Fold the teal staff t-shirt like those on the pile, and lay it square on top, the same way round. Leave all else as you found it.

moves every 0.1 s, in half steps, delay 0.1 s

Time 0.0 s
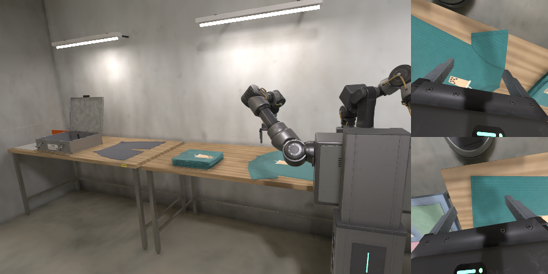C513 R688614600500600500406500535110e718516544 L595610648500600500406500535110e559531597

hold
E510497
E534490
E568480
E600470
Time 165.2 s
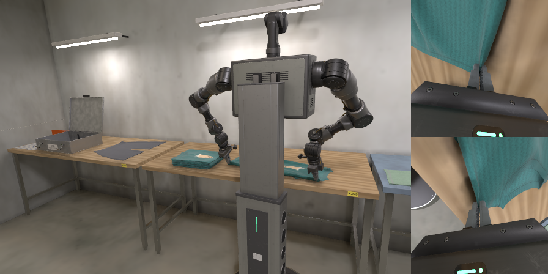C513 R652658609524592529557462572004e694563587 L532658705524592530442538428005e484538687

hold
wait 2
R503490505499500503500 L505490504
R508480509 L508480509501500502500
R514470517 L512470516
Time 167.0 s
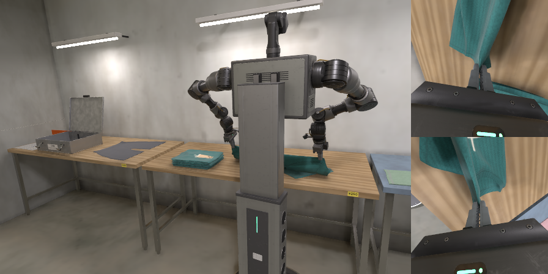C513 R666629628523592532556461573004e705537595 L544629721524592532444540427005e484519691

R538434545e517436506 L532434539
R540432549502498499500e517420509 L534432543502498499500
R540432549e514416508 L534430543
R542430552501498497500 L535430545502498499500
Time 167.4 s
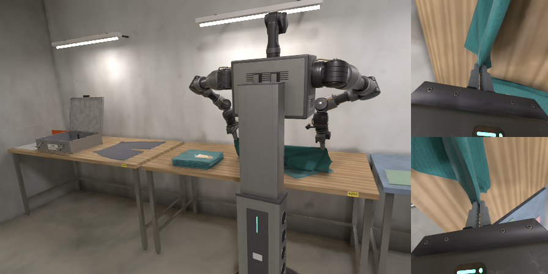C513 R673616637524591533555460573004e709522597 L551616729524591533445541427005e487513693

R541430551501498497500 L535430545502498499500
R542428552 L536430546
R543430551502498499500 L536430546502498499500
R543430554 L537428548
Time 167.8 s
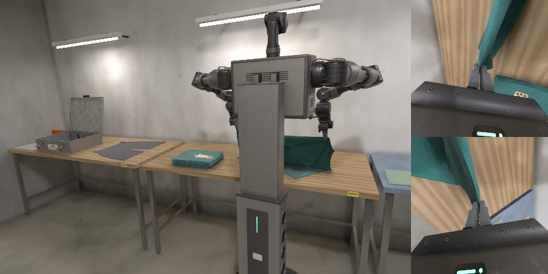C513 R681603648524591533554459574004e711511596 L557603738524591533446541427005e491506696

R542432552502498499500 L536430546502498499500
R540432553502498499500 L536432546502498499500
R543432554502498499500 L535434545
R542432552 L535434545503498501500
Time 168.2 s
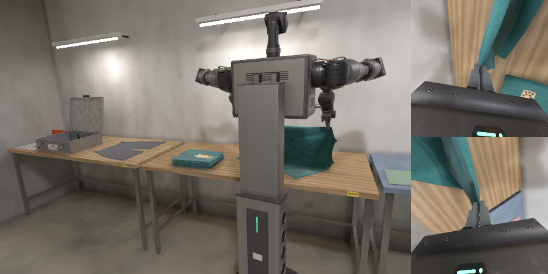C513 R689589658524591535553458574004e712502595 L564589747525591535447543426005e498500698

R541436551502498499500 L535434545
R538438550 L535438545502498499500
R538440550503498498500 L534440543502498499500
R537444548 L531442542503498498500
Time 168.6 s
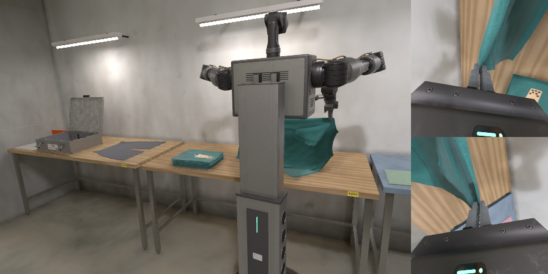C513 R697577669524590536552457574004e711495595 L571577756525590535448543426004e506495699

R536444546 L529444539
R533448541 L528450537502498499500
R530450540501498497500 L527452535
R530458536 L525456532502498499500
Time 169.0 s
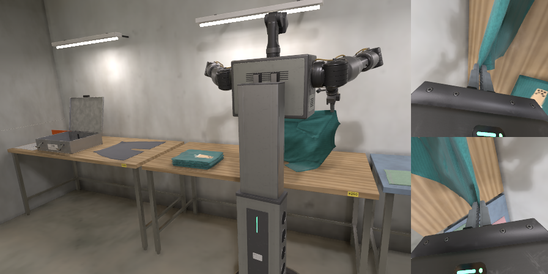C513 R703566678524590537551456574004e708490598 L577566763525590537449544426004e514490700

R526462533 L521460529
R523466528502500499500 L518464527
R518470524 L515470522
R512480514 L510482513
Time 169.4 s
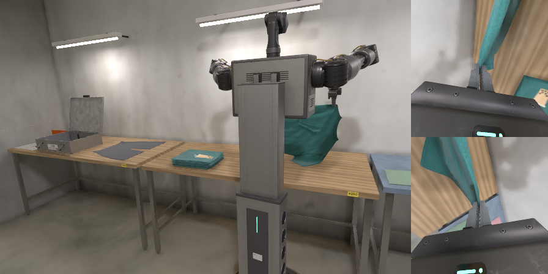C513 R708559684525590537550455574004e705487600 L581559769525589537450545426004e521487700

L505492504
hold
hold
hold
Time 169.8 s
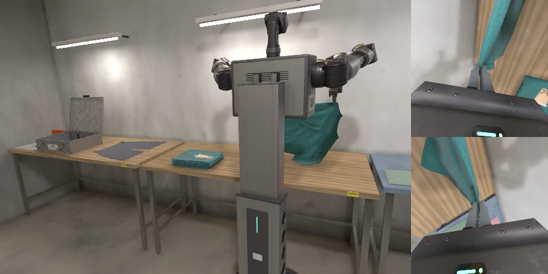C513 R710558685525589537550455574004e704487601 L582557770525589537450545426004e523487700

R499500498
hold
hold
hold
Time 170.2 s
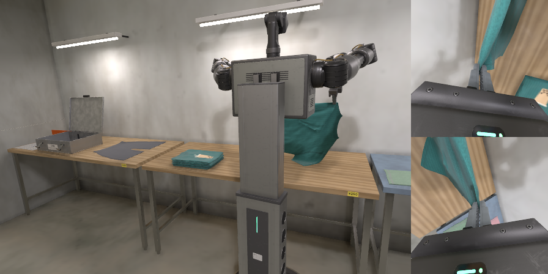C513 R709558685525589537550455574004e704487601 L582557770525589537450545426004e523487700

hold
hold
hold
hold
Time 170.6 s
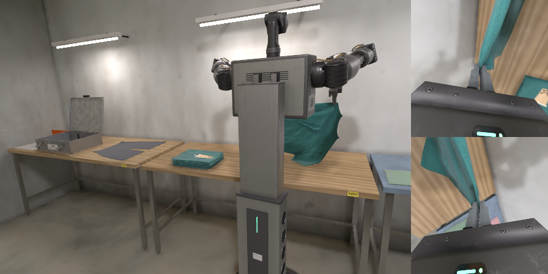C513 R709558685525589537550455574004e704487601 L582557770525589537450545426004e523487700

hold
hold
hold
hold
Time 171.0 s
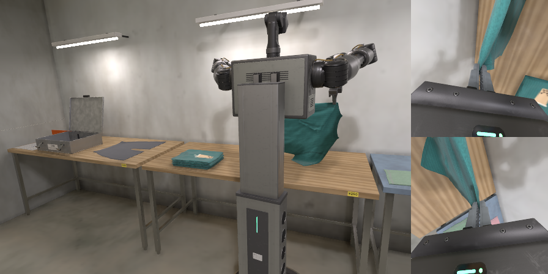C513 R709558685525589537550455574004e704487601 L582557770525589537450545426004e523487700

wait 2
R492506491 L491508492
R486514483 L483516482500498500500
R481524474 L479524475
R479528471498500501500 L480528472498500501500
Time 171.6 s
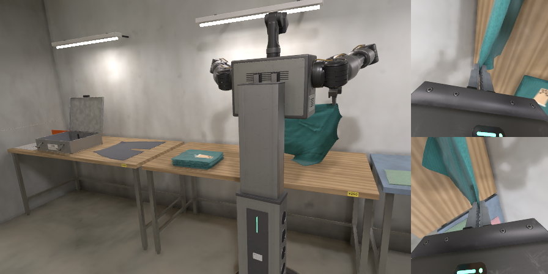C513 R707560683525589537550455574004e706488599 L580560768525589538451545426004e518488700

R479534468497500502500e512510489 L478534469497500502500e471506498
R478540466e512512489 L478538466497500502500
R477544465497500502500 L475542464497500502500
R475544461495500503500 L473546460497500502500
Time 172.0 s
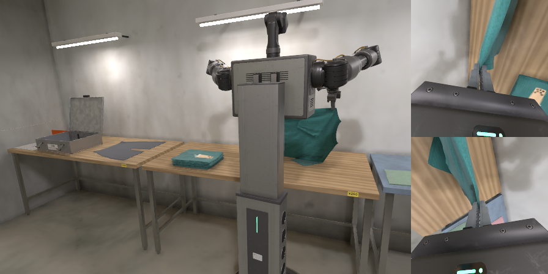C513 R703568676524590536550457575004e708491597 L576568761523590536450543425004e512490700

R473546458 L472548459497500502500
R470550455495498503500 L471548457495500503500
R469554453 L467552454495500503500
R468556452496500505500 L468556452495500503500
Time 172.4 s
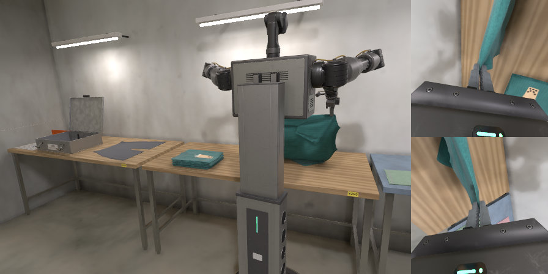C513 R697577668522592533550460577004e711496595 L570577753522592533449540424004e505494699

R467558450496500505500 L467558450495500503500
R467558450495500503500 L467558450496500505500
R466562448495500503500 L466560448495500503500
R465564446495500503500 L463562447495500503500
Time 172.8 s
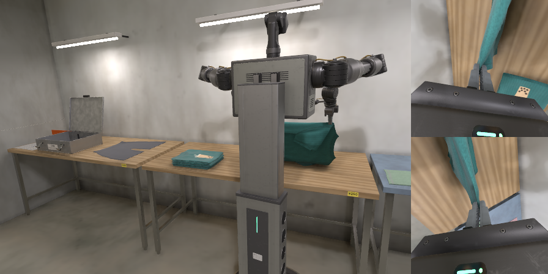C513 R691589658520593530552464578004e713503593 L564589743520593530448536422004e499500698

R464564445495500503500 L462564446495500503500
R464564445493500504500 L462564446495500503500
R464566445493500504500 L464566445495500503500
R462566446495500503500 L462566446495500503500e477526492
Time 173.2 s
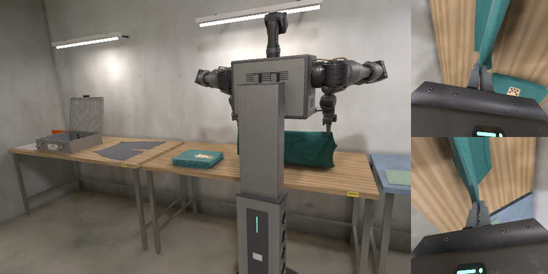C513 R684602648518595527552468579004e713511593 L556602732518595527448532421004e493506696

R462566446495500503500 L464566445495500503500
R464566445495500503500e497542499 L464566445495500503500
R465566446496500505500 L464564445496500505500
R464566445496500505500 L462566446496500505500
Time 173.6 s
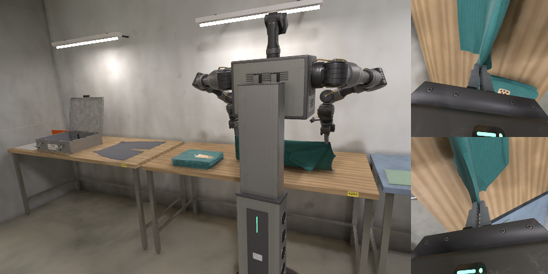C513 R677615637516596524553472580004e712520592 L549615722515596524447528420004e490511695

R465566446493500504500 L463564447495500503500
R465564446493500504500 L463564447495500503500
R465562451495500503500 L464562449495500503500
R467562450495500503500 L467562450495500503500
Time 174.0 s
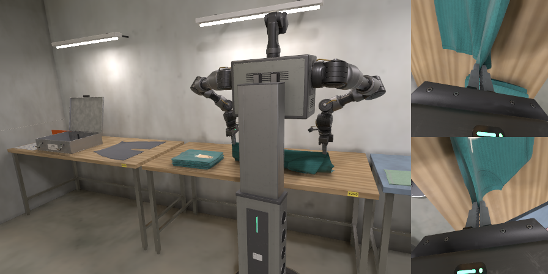C513 R670628627513597520554476581004e711531591 L542628711513597521446524419004e487518693

R467560450 L468560452495500503500e485542486
R468558452495500503500 L468558452495500503500
R469556453 L467556454495500503500
R471554457496500505500 L471554457495500503500
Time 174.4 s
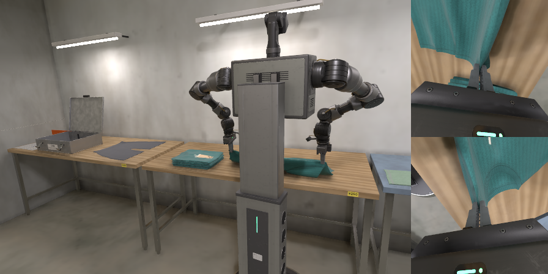C513 R663640617512598517554480581004e708541589 L536640702511598517446520418004e484526690

R473552458 L473552460
R475548461497500502500 L474548459497500502500
R476546463497500502500 L475544461497500502500
R477542467497500502500 L476542466497500502500
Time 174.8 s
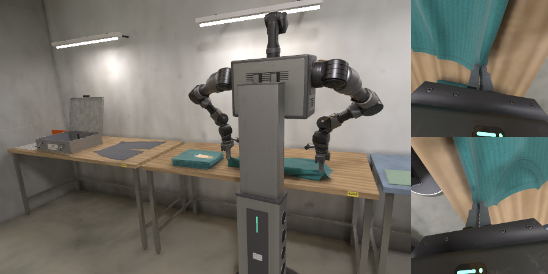C513 R658650610510598515555483582004e705550586 L531649694510598514445517418004e484532689

R480538470497500502500 L478540469497500502500
R481536472497500502500 L481536472497500502500
R483530475 L484530477
R485526478499500503500 L486524480499500503500
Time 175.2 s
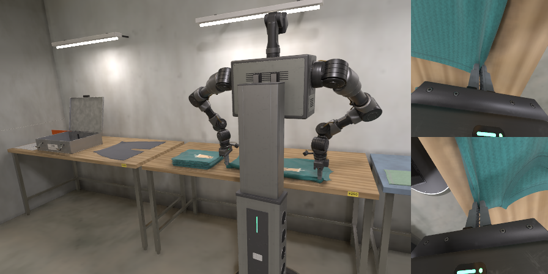C513 R655657604509599512555485582004e703556584 L527657689509599513445515418004e484536687

R491516484 L492514486
L496506493498500501500
hold
R500500500
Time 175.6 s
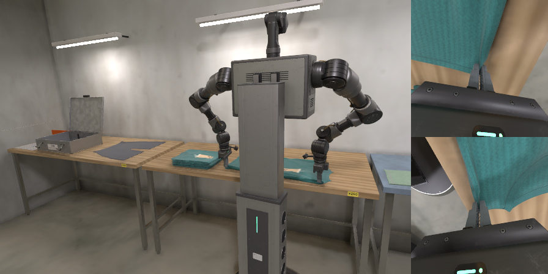C513 R654659602508599513555485582004e703557582 L526659687508599512445514418004e484538687

hold
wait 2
R500500500498500501522 L500500500500500500522
hold
hold
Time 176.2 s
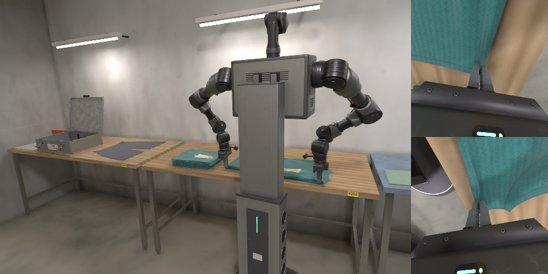C513 R653659602507599512555486582014e703557582 L526659687508599512445514418017e484538687

hold
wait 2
R499498498 L499498498
R497494495 L497494495
R494488490500500500503 L492488491500500500503
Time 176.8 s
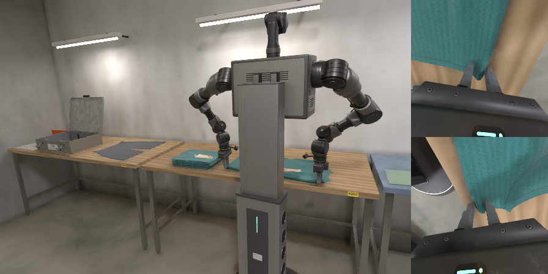C513 R653659602507599512555486582026e703557582 L526659687508599512445514418026e484537687

R492478486 L492478486
R491468489502500499507 L493466488500500500507
R495454496e503476521 L497452495
R501446502 L501446502
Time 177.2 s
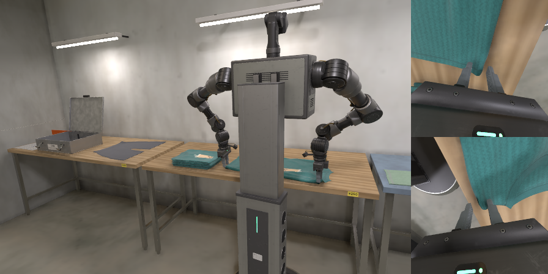C513 R652654600507599512555486582033e704555584 L525653685508599512445514418033e480533686

R504452507497500499500 L503452505
R503464510 L504464507498500501500
R504470511497500502500 L506470510
R506468515497500502504 L509468516497500502504
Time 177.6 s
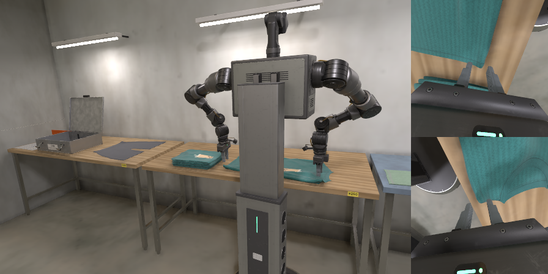C513 R652645601507599512555486582033e704549588 L525645686508599511445514417033e477528686

R509462520 L510462517e509472511
R510458526497500502506 L513458523498500504506e508468514
R514456533 L515456526498500504500
R517454538497500502500 L518454531497500502500
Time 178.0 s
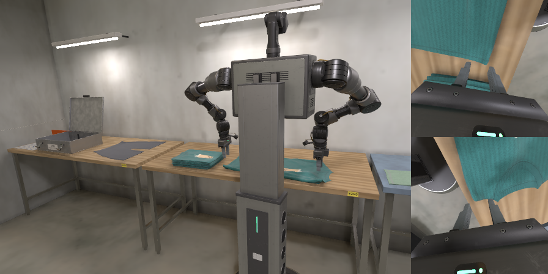C513 R654637606506599510555489583039e706542591 L527637689506599510445512417039e478523688

R521452545497500502500 L522452538497500502500
R526450550497500502505 L525450543495500503504
R530450557497500502500 L530450548
R534450563495500503500 L533450553498500504500
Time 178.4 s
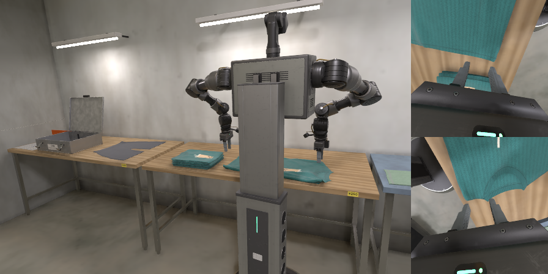C513 R658628615505600508555491583044e708532594 L531628697505600507445509417043e481518690

R536452571 L536452558496500505500
R541452576497500502504 L539452563495500503505
R544454581497500502500 L540454565497500502500
R546456584497500502500 L542456568497500502500
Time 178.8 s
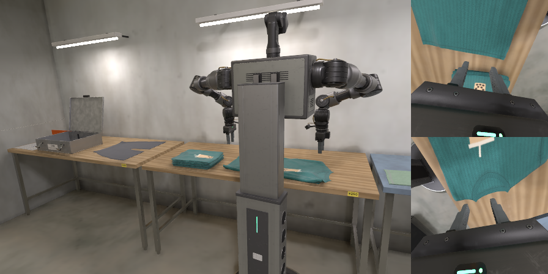C513 R666619629503600505555494583048e709522596 L538618709503600504445505417048e489513694

R547458586497500502500 L544458569498500504500e562470524
R547460586497500502500 L544462569498500504500e567474524
R550464587497500502500 L544464569498500504500
R547468582497500502500 L541468567
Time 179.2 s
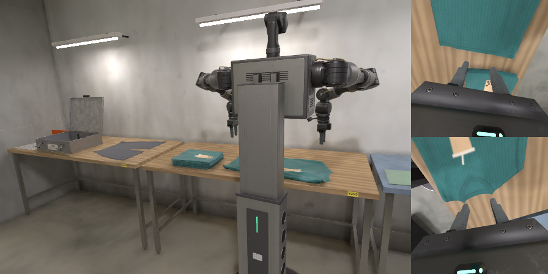C513 R675610646501600502555498583048e706516601 L547610722501600502445502417048e501508699

R545470578 L539470563498500501500
R539474572498500501500 L536474558498500501500
R536478562 L532478551498500501500
R531480554 L527482542
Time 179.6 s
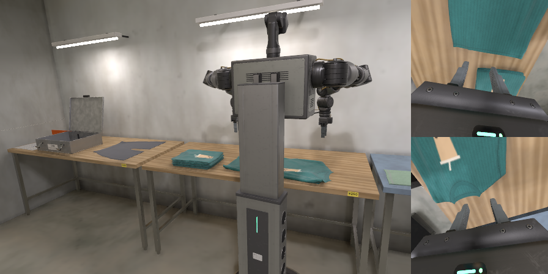C513 R683605661500600500555500583048e699512609 L554605735501600500445501417048e513506701

R519488533 L517488525
L508494509
hold
L499500498
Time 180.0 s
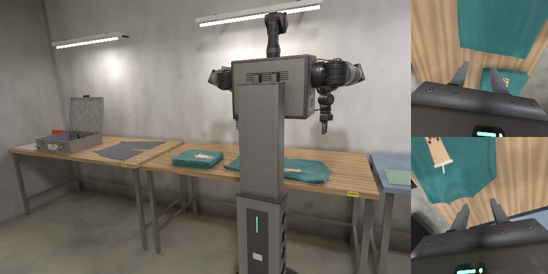C513 R686603667500600500555500583048e696511611 L557603739500600500445500417048e517506702

hold
R502504499 L500504500
R502512499e501504502 L500510500e503508501
R500524500e498516501 L500522500e503518501
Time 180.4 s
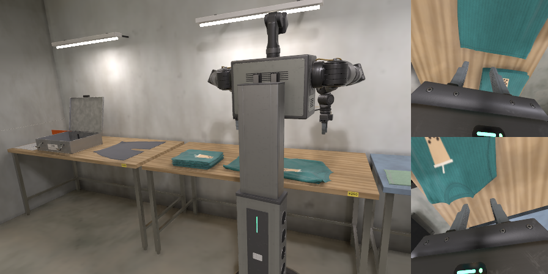C513 R686603666500600500555500583048e696511611 L557603739500600500445500417048e517507702

R498534501e499532503 L500534500e504532500
R500546500e500544500 L500546500e503544501
R500550500e501548502 L500550500e503548501
R500550500e500548500 L500550500e502548499
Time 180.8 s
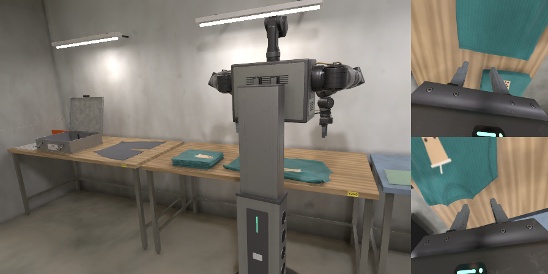C513 R686611666500600500555500583048e696519611 L557611739500600500445500417048e517514702

R500544500e500544500 L500544500e502544499
R500540500e500542500 L500540500e500542500
R499540498e502540499 L499538498e500542500
R499544498e501544502 L499542498e500544500
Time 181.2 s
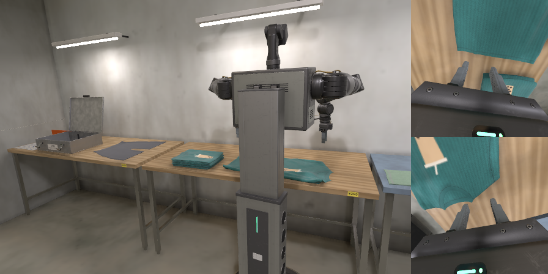C513 R686620667500600500555500583048e696528611 L557620739500600500445500417048e517523702

R500542500e500542500 L500542500e500544500
R500542500e500542500 L500542500e502542499
R500536500e502536499 L500536500e502538499
R500538500e502538499 L500538500e502540499
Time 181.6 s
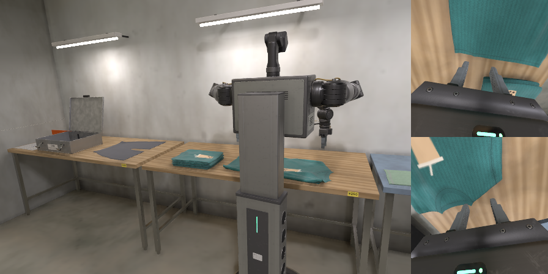C513 R686628667500600500555500583048e696536611 L557628739500600500445500417048e517531702

R502544499e501544502 L500544500e502546499
R502548499e500548500 L499548498e502548499
R500536500e500538500 L500538500e500536500
R500532500e502536499 L500534500e500534500
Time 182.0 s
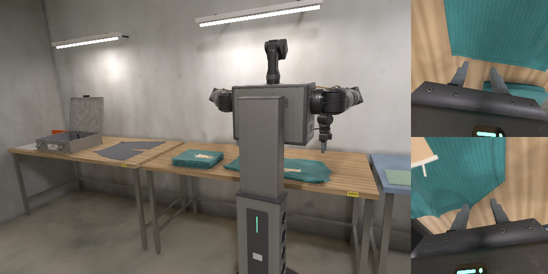C513 R687637666500600500555500583048e696544611 L557636739500600500445500417048e517539702

R499534498e503538501 L501534497e500536500
R499544498e500542500 L501542497e500544500
R500542500e500540500 L500540500e500542500
R500540500e501538502 L500540500e502540499
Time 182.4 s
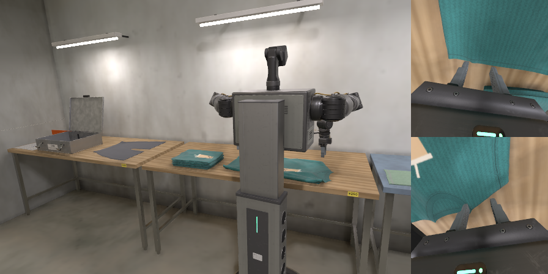C513 R686644666500600500555500583048e696552611 L557644739500600500445500417048e517547702

R500530500e503534501 L500530500e500534500
R500520500e502526499 L500520500e500526500
L500506500e497514499
Re500502500 Le500504500
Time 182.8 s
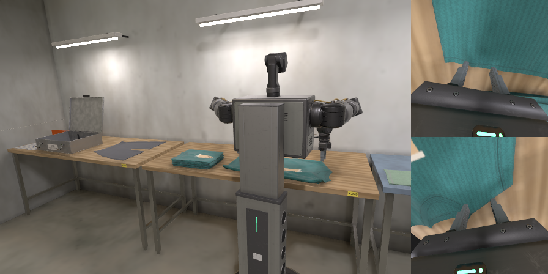C513 R686649666500600500555500583048e696556611 L557649739500600500445500417048e517552702

hold
hold
hold
R499506498 L500506500
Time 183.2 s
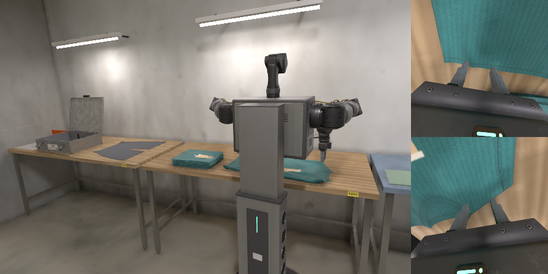C513 R686649667500600500555500583048e696556611 L557649739500600500445500417048e517552702

R500514496500498500503 L501514502498498501503
R500522496 L502522503
R500528496500498500500 L505526504500498500500
R500532496499496503500 L505530504500496500500
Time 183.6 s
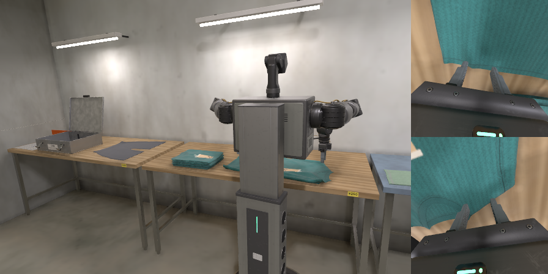C513 R686652666500600500555500584051e696559611 L557652740500600499445499416051e519554702

R499532494 L505532504
R500528496500496500500 L505532504500496500500
R500528496 L504530502
R500524496 L502524503
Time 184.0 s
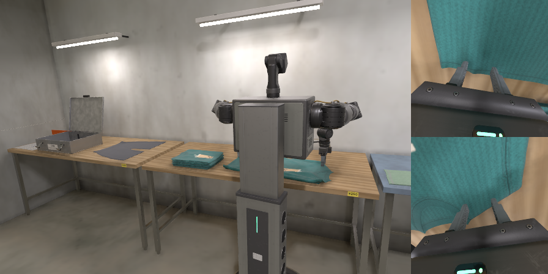C513 R686658665500600499552501585051e695562611 L558658741500600499448499415051e522559702

R498520497500498500500 L502518503500498500500
L501510502
R499504498
hold
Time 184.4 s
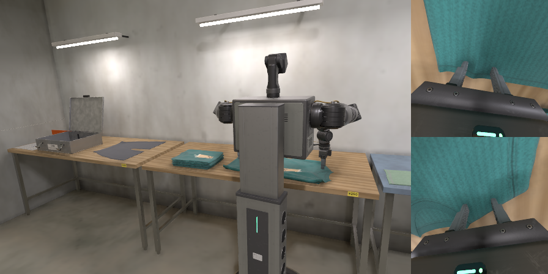C513 R686661665500600499551501586051e695564611 L558661741500600499448499414051e523560702

L500500500
hold
R500502500
R500504500 L500504500
R500506500 L500506500
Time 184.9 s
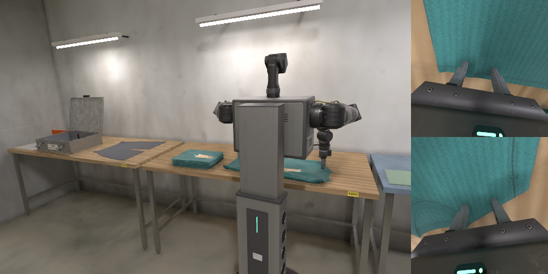C513 R686662665500600499552501586051e695564611 L558662741500600499448499414051e523561702

R500506500 L500506500
R500506500 L500506500
R500508500
hold
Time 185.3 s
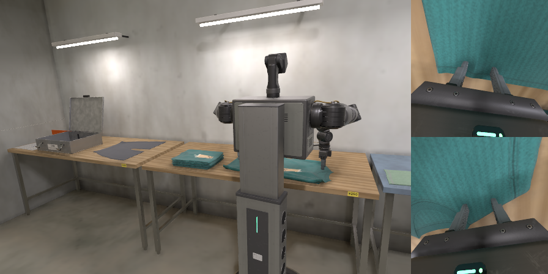C513 R686662665500600500552500586051e695565611 L558662741500600499449499414051e524561702

R500506500
L500506500
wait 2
R499506498500500500493 L499506498500500500493
R498506497 L497506495
R496506493500500500490 L496506493500500500490
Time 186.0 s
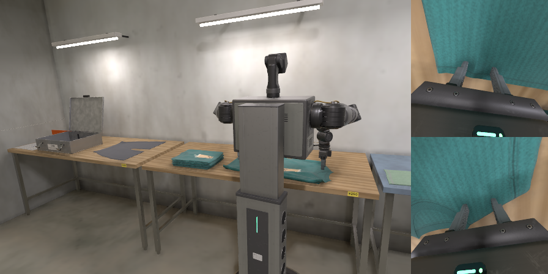C513 R686662664500600500552500586045e695565611 L558662741500600500448500414049e523561702

R496506493500500500493 L496506493498500501493
R495506491498500501490 L496506493498500501490
R496506493 L495506491
R497506490498500501494 L493506492500500500493
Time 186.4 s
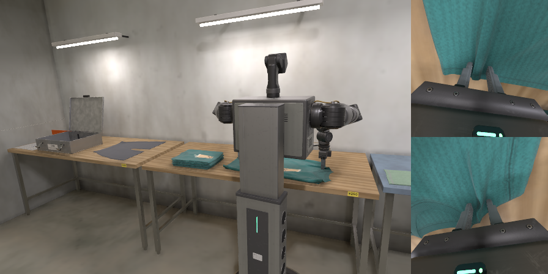C513 R685662663500600500552500586031e696565610 L558662740500600500448500414031e522561702

R497506490 L492506491
R497506490500500500493 L493506492500500500493
R495506491 L493506492
R495506491500500500493 L495506491498500501493
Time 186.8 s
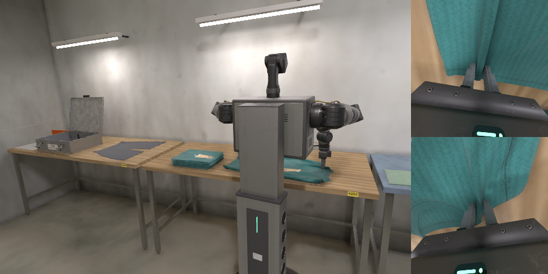C513 R685662662500600500552500586019e697565609 L557662738500600500448500414018e519560702

R495506491 L495506491
R495506491498500501494 L493506492498500501494
R495506491498500501494 L492506491500500500494
R498508492 L493506492
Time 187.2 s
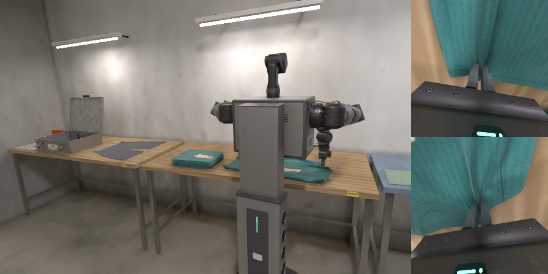C513 R684662660500600500552500586005e698565608 L556662737500600500448500414005e518560702

R499506494
L496506498498500501500
hold
hold
